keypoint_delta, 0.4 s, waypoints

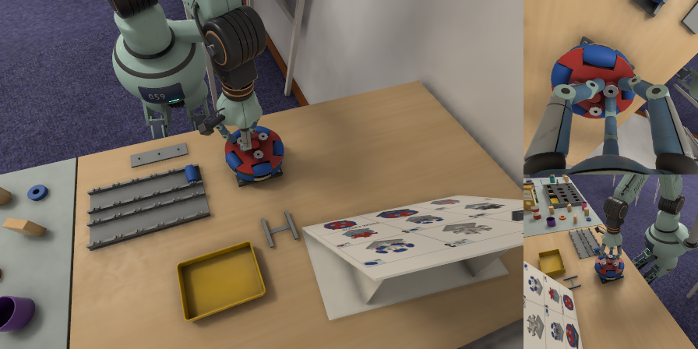R -37 479 376, -1 100 1, -31 -1 95, 23, tips 0 -19 147, 18 10 147, -17 10 147. Base. Camera 572, 2 86 50, 100 -3 0

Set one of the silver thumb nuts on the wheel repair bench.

R500500500494501518505501483t500506499i496497498m506496498 B500500500
